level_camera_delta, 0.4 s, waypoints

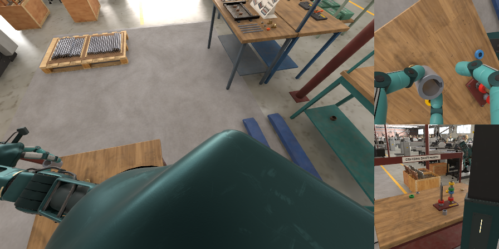R -544 549 130, 41 91 5, 55 -20 -81, 47, tips 0 -28 152, 34 19 153, -25 14 154. Base. Camera 852, 0 88 48, 100 0 0

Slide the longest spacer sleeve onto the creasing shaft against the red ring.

R504497495501500501485t500510496i500500500m513493495 B405493589
